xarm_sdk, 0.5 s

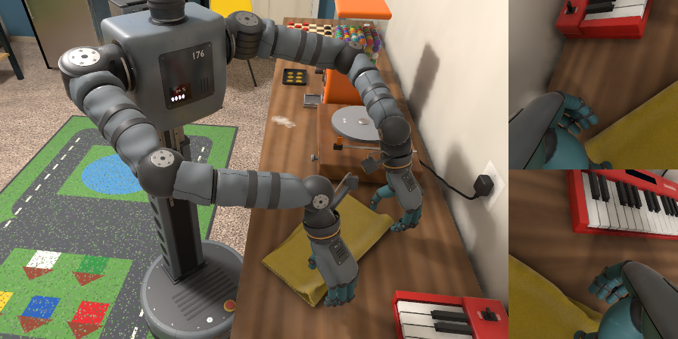R 536 50 53, -28 -3 -96, 95 9 -28, 52, tips 15 13 124, 21 81 125, 4 80 125, -13 80 122, -27 83 110. L 509 286 53, -28 -2 -96, -96 -9 28, 52, tips 15 -13 124, 21 -80 125, 4 -81 125, -13 -81 121, -27 -83 110. Camera 773 -328 697, -60 48 -65, 62 78 1
right.set_servo_cartesian([536.1, 49.9, 52.8, -163.5, 0.0, 95.7])
right.set_gripper_position(463)
right.move_thumb(15.3, 13.1, 124.5)
right.move_index(21.3, 80.6, 125.1)
right.move_middle(3.9, 80.3, 125.4)
right.move_ring(-12.6, 80.4, 121.8)
right.move_little(-27.3, 82.6, 109.6)
left.set_servo_cartesian([508.7, 286.2, 53.2, 163.7, 0.2, -84.6])
left.set_gripper_position(464)
left.move_thumb(14.9, -13.1, 124.4)
left.move_index(21.1, -80.3, 125.3)
left.move_middle(4.1, -80.7, 125.0)
left.move_ring(-12.6, -80.6, 121.3)
left.move_little(-27.1, -83.0, 109.5)

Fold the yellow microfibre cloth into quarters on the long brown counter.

right.set_servo_cartesian([490.2, 45.7, 130.4, -178.4, -0.2, 95.7])
right.set_gripper_position(461)
right.move_thumb(15.3, 13.2, 124.5)
right.move_index(21.4, 80.8, 125.1)
right.move_middle(3.8, 80.9, 125.6)
right.move_ring(-12.5, 80.2, 121.9)
right.move_little(-27.2, 82.6, 109.6)
left.set_servo_cartesian([462.1, 281.2, 130.7, 178.2, 0.3, -84.5])
left.set_gripper_position(461)
left.move_thumb(15.2, -12.4, 124.3)
left.move_index(21.2, -80.2, 125.4)
left.move_middle(3.8, -81.1, 125.2)
left.move_ring(-12.6, -80.6, 121.2)
left.move_little(-27.0, -83.2, 109.5)
